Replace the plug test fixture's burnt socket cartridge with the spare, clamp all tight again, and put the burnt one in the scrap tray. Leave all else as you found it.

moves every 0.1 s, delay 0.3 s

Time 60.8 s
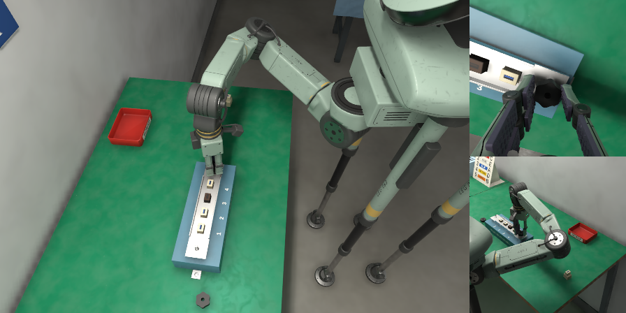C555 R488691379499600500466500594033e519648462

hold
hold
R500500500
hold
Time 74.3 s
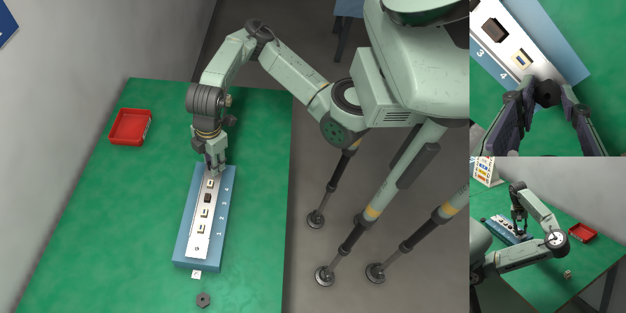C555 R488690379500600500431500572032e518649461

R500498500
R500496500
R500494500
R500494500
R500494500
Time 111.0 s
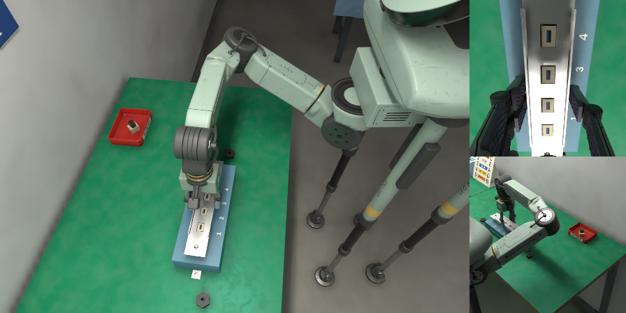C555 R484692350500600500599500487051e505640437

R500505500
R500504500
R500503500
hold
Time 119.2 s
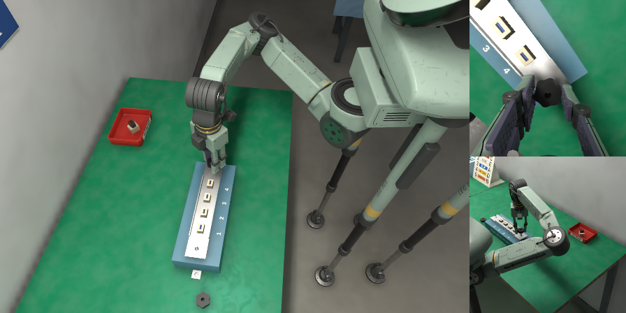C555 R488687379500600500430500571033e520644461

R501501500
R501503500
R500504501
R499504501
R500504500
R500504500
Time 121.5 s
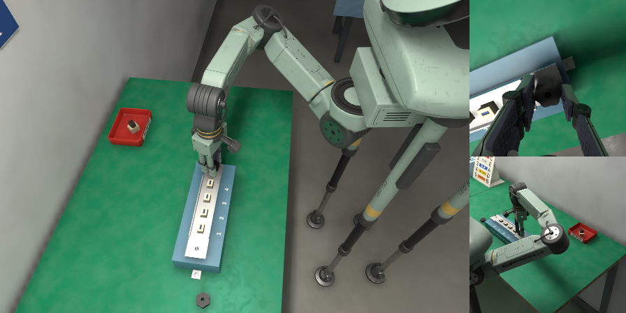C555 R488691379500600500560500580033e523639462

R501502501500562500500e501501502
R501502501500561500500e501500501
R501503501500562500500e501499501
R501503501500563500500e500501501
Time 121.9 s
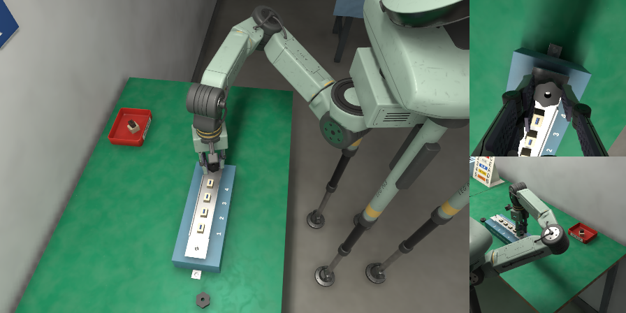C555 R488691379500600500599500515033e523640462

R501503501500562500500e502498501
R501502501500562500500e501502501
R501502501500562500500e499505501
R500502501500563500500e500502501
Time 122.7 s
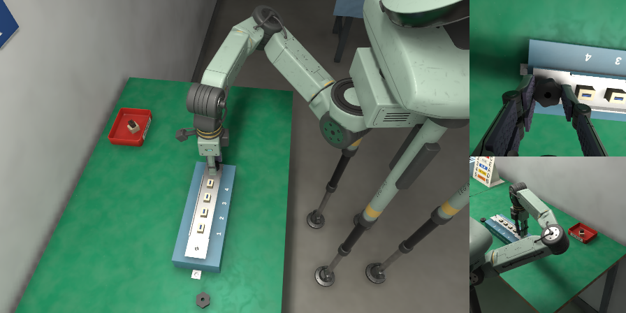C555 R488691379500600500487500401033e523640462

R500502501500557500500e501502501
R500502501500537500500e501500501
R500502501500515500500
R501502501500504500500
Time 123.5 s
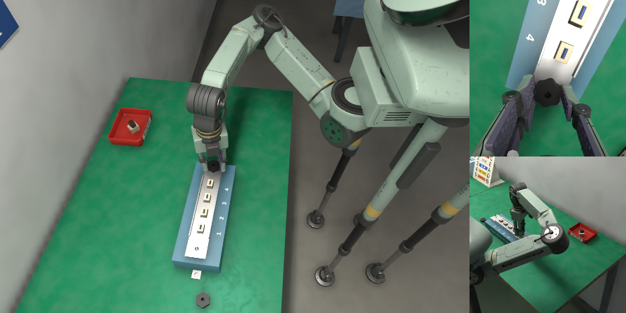C555 R488691379500600500403500478033e523639462

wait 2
R500501500500498500515
R501502501500493500511
R501501501500474500500
R500498500500454500500
R499498499500442500500
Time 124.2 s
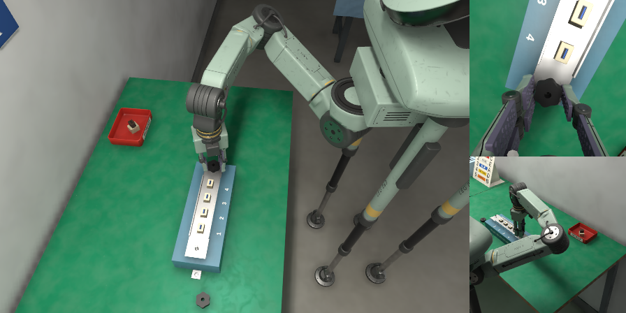C555 R488691379500600500403500476036e523639462

R500500500500439500500e492517500
R500501500500440500500e495511500
R500500500500440500500e500500500
R500500500500440500500e499502500
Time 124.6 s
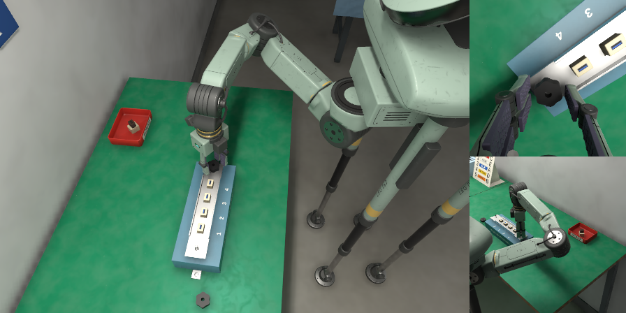C555 R488691379500600500438500422044e520645462

R500500500500439500500e501498500
R500500500500439500500e500501500
R500500500500441500500e501498500
R500500500500440500500e499503500
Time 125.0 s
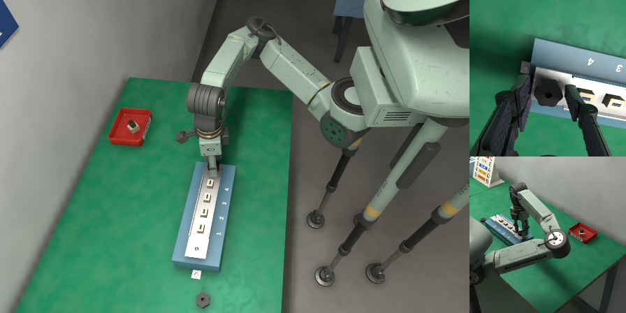C555 R488691379500600500508500400044e519648462

R500500500500440500500e500499500
R500500500500439500500e501499500
R500500500500440500500e501498500
R500500500500440500500e500502500
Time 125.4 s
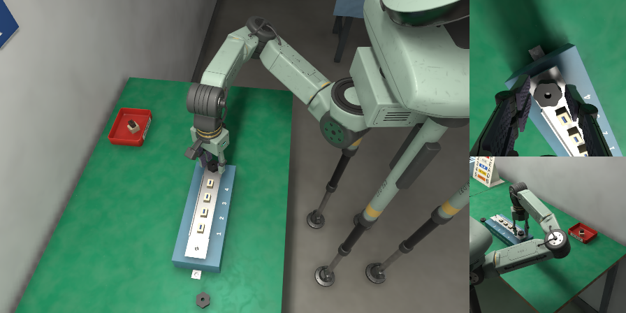C555 R488691379500600500587500450044e519648462

R500499500500440500500e499502500
R501500500500439500500e501498500
R500500500500440500500e499501500
R500501500500439500500e500499500
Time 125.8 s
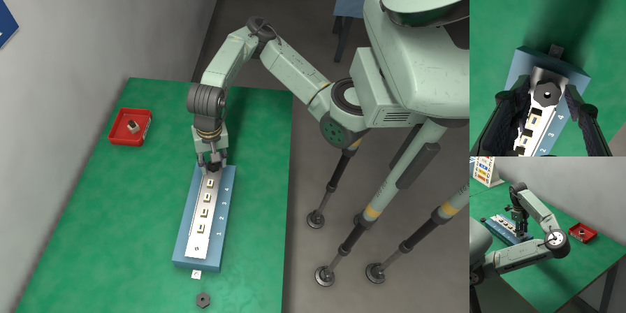C555 R488691379500600500594500534044e519648462

R500501500500441500500e499502500
R500500500500440500500e501497500
R500500500500440500500e499503500
R500500500500440500500e500499500
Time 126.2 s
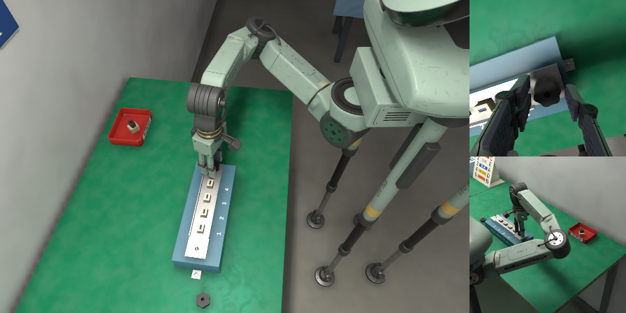C555 R488691379500600500535500594044e519648462

R500500500500444500460e498503500
R500499500500463501460
R500500500500483500460
R500501500500496500463
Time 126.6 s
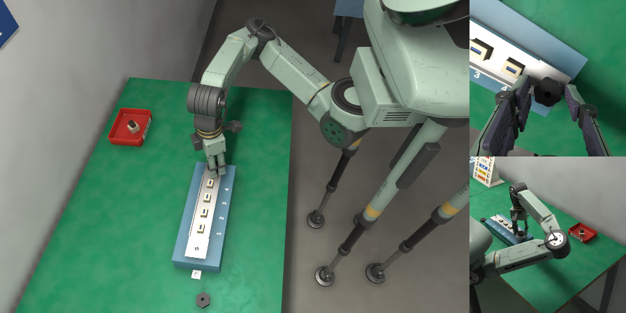C555 R488691379500600500460500592044e519648462

hold
hold
R500501500500525500500
R500501500500549500500
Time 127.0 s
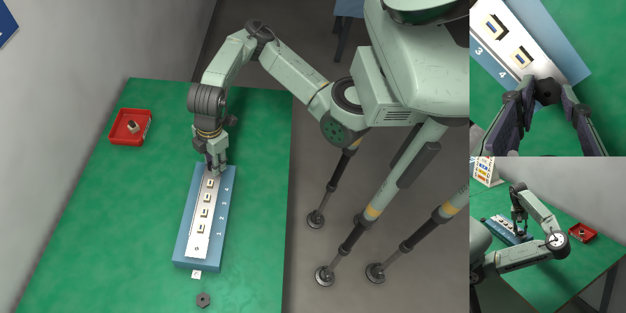C555 R488691379500600500432500573033e518650462

R500501500500560500500
R499501501500561500500
R499501501500561500500e508486499
R500501501500560500500e504493499
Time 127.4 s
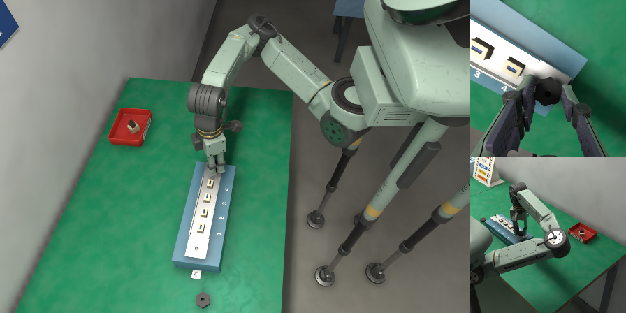C555 R488691379500600500470500595033e520646462

R500501501500561500500e502498500
R500501501500560500500e500501501
R500501502500562500500e501499501
R500501502500561500500e500502502
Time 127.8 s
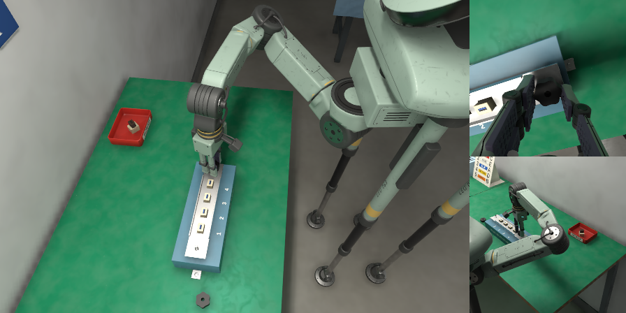C555 R488691379500600500544500590033e523639462

R500501502500561500500e502499501
R500501502500561500500e501501501
R500501502500560500500e501501501
R501501502500560500500e501501501
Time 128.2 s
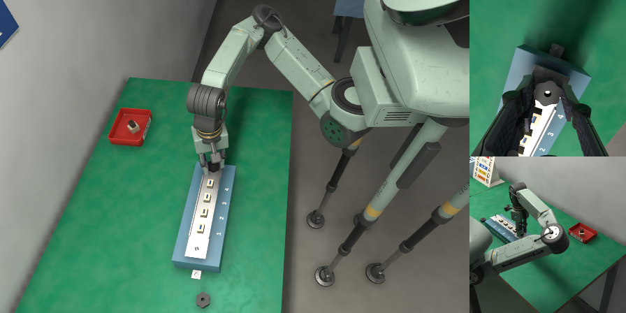C555 R488691379500600500599500513033e523639462

R501500502500561500500e499504501
R501500502500561500500e499502501
R501500502500561499500e500501500
R501500501500561499500e500501500
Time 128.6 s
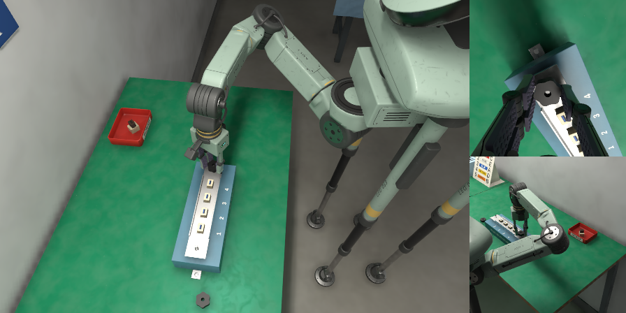C555 R488691379499600500574500433033e524639462

R502500501500561499500e501498500
R502500501500560500500e500501501
R502500501500560500500e501499501
R502500501499560499500e500502501
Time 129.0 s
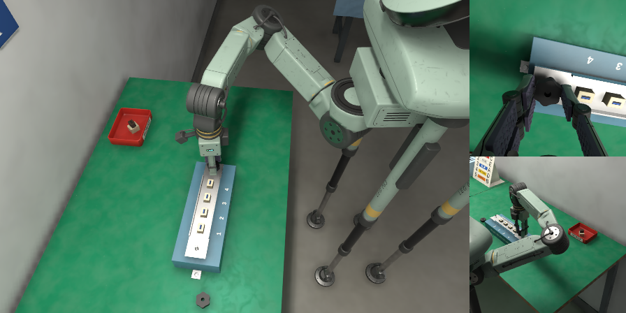C555 R488691379499600500496500400033e523639462

R502500500499560500500e501501501
R502500500499557500500e500502501
R501500500500537500500e501500501
R501500500500514500500
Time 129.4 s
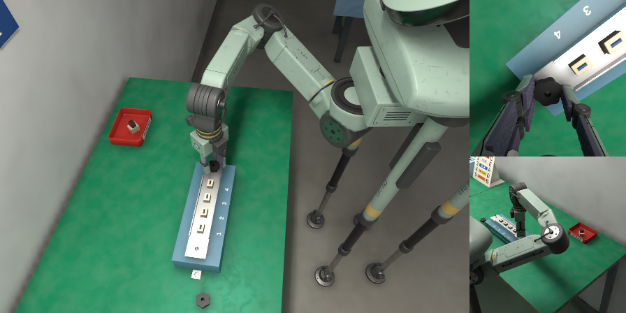C555 R488691379500600500421500438033e523639462

hold
hold
R501500500500498500515
R501500500500493500511
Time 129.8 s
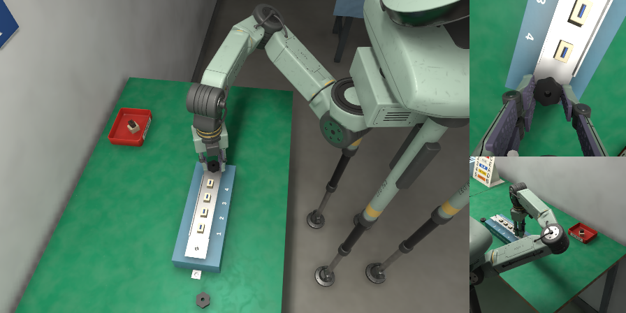C555 R488691379500600500402500478033e524639462

R501499500500474500500
R500499500500453500500
R499500499500441500500e487528501
R500500499500440500500e491518500
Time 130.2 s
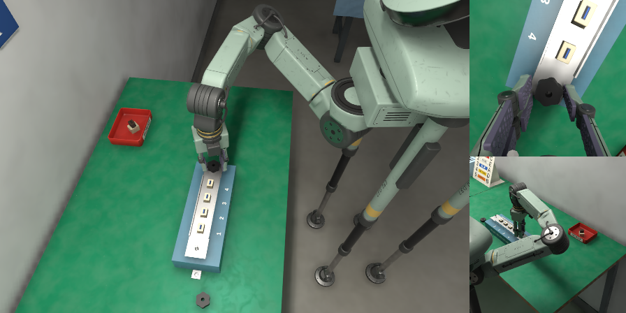C555 R488691379500600500403500475040e523639462

R500501500500440500500e495509500
R500500501500440500500e501497500
R500500500500440500500e499502499
R500500500500440500500e501499499
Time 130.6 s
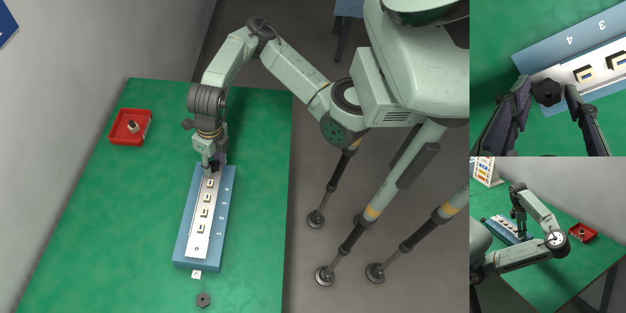C555 R488691379500600500447500415044e519648462

R500500500500440500500e499501499
R499500500500440500500e501497500
R500500500500440500500e498503500
R500500500500439500500e500500500
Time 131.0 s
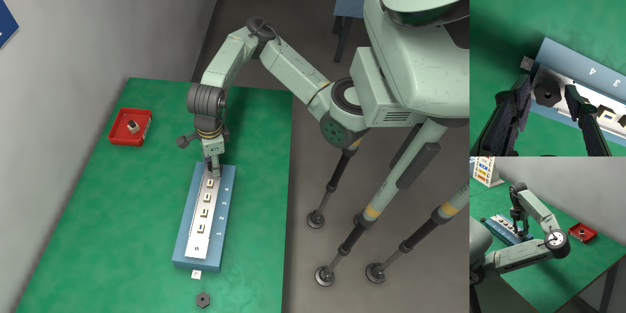C555 R488691379500600500529500404044e519648462

R500500500500440500500e501498500
R500500500500440500500e501498500
R500500500500441500500e500501500
R500500500500439500500e500502500
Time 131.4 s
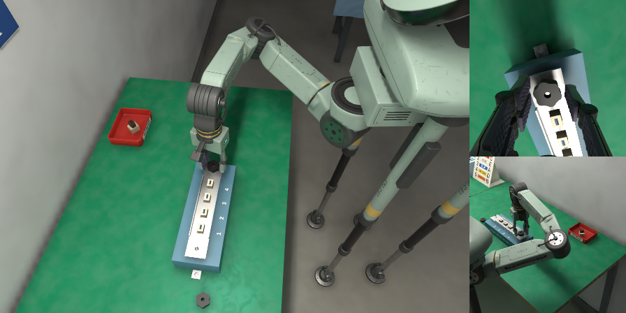C555 R488691379500600500596500471044e519648462

R500500500500440500500e501498500
R501500500500439500500e499501500
R501500500500440500500e500499500
R500500499500440500500e499502500
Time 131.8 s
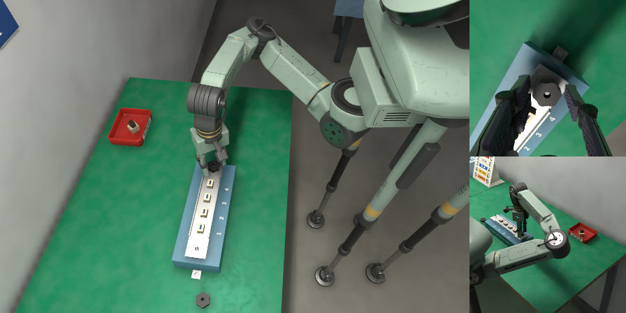C555 R488691379500600500590500544044e519648462

R499500500500440500500e501497500
R500500500500441500500e499503500
R500500500500441500500e500499500
R500500500500444500460e498504500
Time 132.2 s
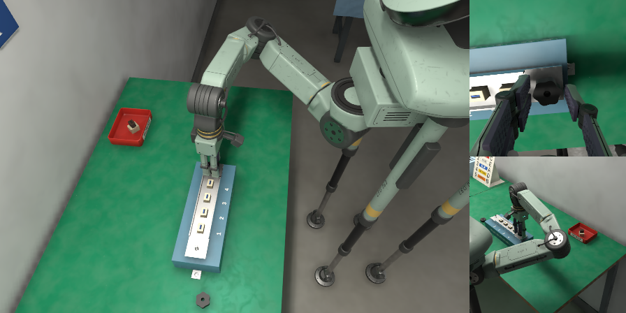C555 R488691379500600500513500599044e519648462

R500499500500462500460e498504500
R500500500500483500460
R500500500500495500461
hold
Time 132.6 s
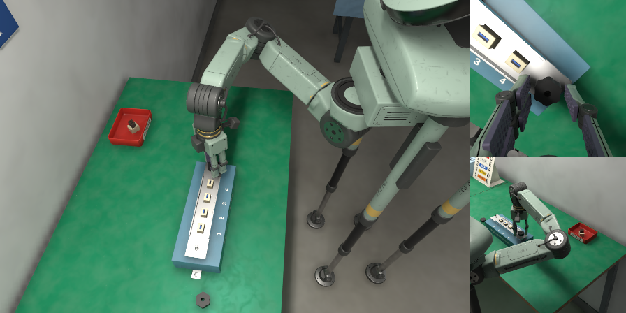C555 R488691379500600500438500578042e519648462

hold
hold
hold
R500501500500525500500
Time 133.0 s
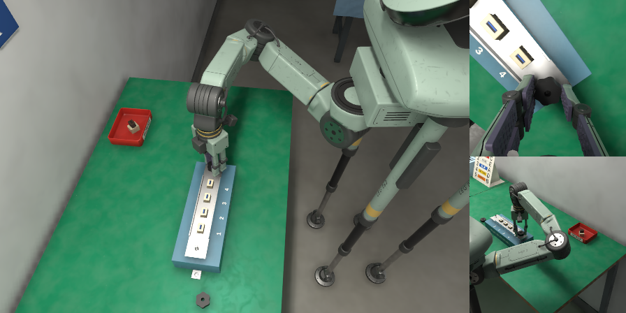C555 R488691379500600500432500573033e518650462

R500501500500549500500
R500501500500559500500
R500501500500560500500
R500501500500560500500e507486499
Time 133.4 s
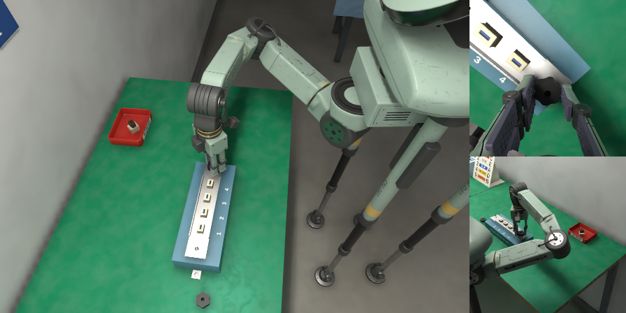C555 R488691379500600500451500587033e519648462

R499501501500561500500e504493499
R499501501500561500500e501499500
R500501501500560500500e499501500
R500501501500561500500e500498500
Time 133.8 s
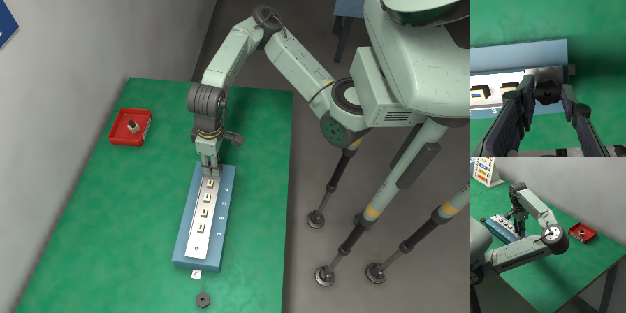C555 R488691379500600500534500594033e523640462

R500501501500561500500e500502500
R500501501500561500500e501499500
R501501502500561500500e500502501
R501501502500561500500e500500501
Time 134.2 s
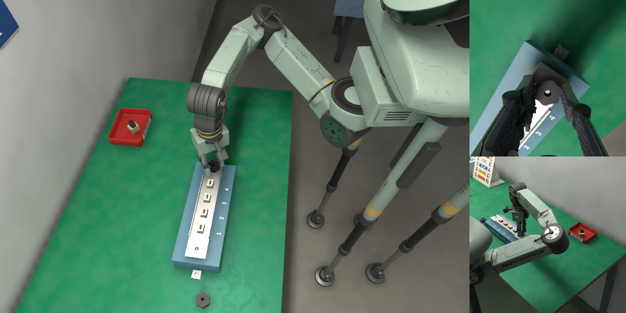C555 R488691379500600500594500535033e523639462

R501501502500561499500e500501500
R501501502500560499500e499504500
R501501502500562499500e500502500
R501500501500560499500e500501500
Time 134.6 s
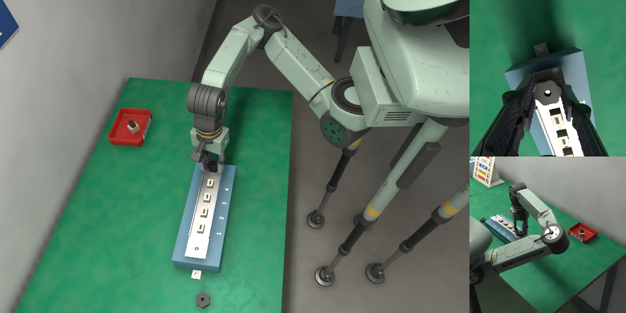C555 R488691379499600500587500451033e523639462

R502500501500561499500e499502501
R502500501500561499500e501500501
R502500501499561500500e500502501
R502501500499559500500e501500501
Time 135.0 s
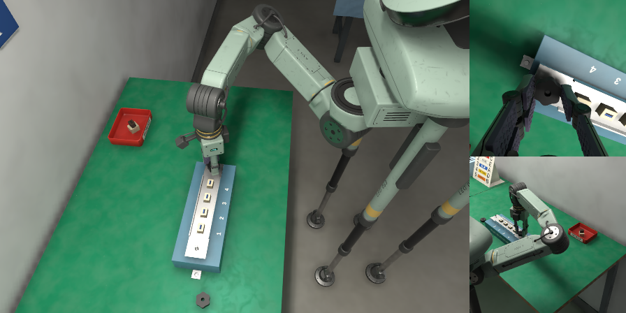C555 R488691379499600500518500402033e523639462

R502501500499561500500e500502501
R501501500499561500500e500502501
R501501500499557500500e500503502
R501501500499536500500e501502502
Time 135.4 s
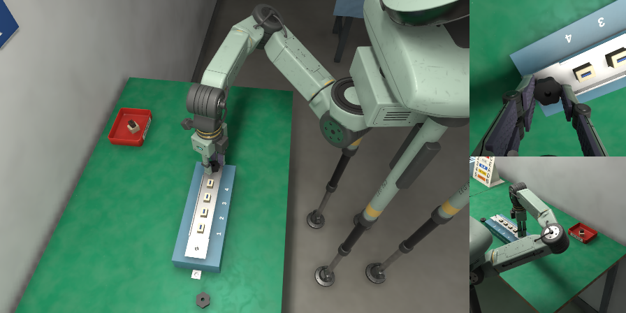C555 R488691379499600500436500423033e523639462

hold
hold
R501501500500500500500
hold
